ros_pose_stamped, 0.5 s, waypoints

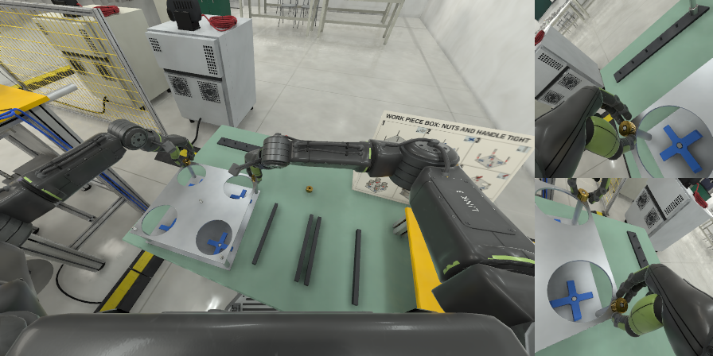R 487 43 105, 0 0 -100, 88 48 0, 22, tips 15 28 124, 24 66 125, 6 65 125, -10 40 66, -21 39 59. L 564 305 104, 1 -1 -100, -93 37 -1, 23, tips 15 -28 124, 24 -66 126, 6 -66 125, -10 -40 66, -22 -39 59. Base. Head 0 52. Camera 98 2 591, 62 0 -79, 0 -100 0
right_pose: {position: {x: 0.4867, y: 0.0434, z: 0.1053}, orientation: {x: -0.511, y: -0.860, z: -0.001, w: 0.003}}
right_gripper: {position: 0.0221}
right_thumb: {thumb_x: 0.0148, thumb_y: 0.0283, thumb_z: 0.1244}
right_index: {index_x: 0.0236, index_y: 0.0656, index_z: 0.1252}
right_middle: {middle_x: 0.0064, middle_y: 0.0653, middle_z: 0.1253}
right_ring: {ring_x: -0.0095, ring_y: 0.0403, ring_z: 0.0655}
right_little: {little_x: -0.0214, little_y: 0.0391, little_z: 0.0594}
left_pose: {position: {x: 0.5644, y: 0.3052, z: 0.1041}, orientation: {x: -0.562, y: 0.827, z: -0.005, w: 0.002}}
left_gripper: {position: 0.0233}
left_thumb: {thumb_x: 0.0154, thumb_y: -0.0275, thumb_z: 0.1241}
left_index: {index_x: 0.0235, index_y: -0.0660, index_z: 0.1256}
left_middle: {middle_x: 0.0061, middle_y: -0.0657, middle_z: 0.1254}
left_ring: {ring_x: -0.0098, ring_y: -0.0401, ring_z: 0.0658}
left_little: {little_x: -0.0216, little_y: -0.0393, little_z: 0.0593}
base: {forward: 0.0000, left: 0.0000, turn_left: 0.000}
head: {pan: -0.001, tilt: 0.902}

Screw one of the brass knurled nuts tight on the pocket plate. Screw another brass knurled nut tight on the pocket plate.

right_pose: {position: {x: 0.4872, y: 0.0443, z: 0.1057}, orientation: {x: -0.583, y: -0.813, z: -0.002, w: 0.004}}
right_gripper: {position: 0.0020}
right_thumb: {thumb_x: 0.0163, thumb_y: 0.0439, thumb_z: 0.1199}
right_index: {index_x: 0.0225, index_y: 0.0570, index_z: 0.1238}
right_middle: {middle_x: 0.0059, middle_y: 0.0567, middle_z: 0.1230}
right_ring: {ring_x: -0.0095, ring_y: 0.0403, ring_z: 0.0641}
right_little: {little_x: -0.0214, little_y: 0.0391, little_z: 0.0579}
left_pose: {position: {x: 0.5659, y: 0.3058, z: 0.1044}, orientation: {x: -0.489, y: 0.872, z: -0.006, w: 0.001}}
left_gripper: {position: 0.0154}
left_thumb: {thumb_x: 0.0153, thumb_y: -0.0324, thumb_z: 0.1234}
left_index: {index_x: 0.0235, index_y: -0.0607, index_z: 0.1254}
left_middle: {middle_x: 0.0061, middle_y: -0.0594, middle_z: 0.1246}
left_ring: {ring_x: -0.0098, ring_y: -0.0399, ring_z: 0.0655}
left_little: {little_x: -0.0214, little_y: -0.0393, little_z: 0.0590}
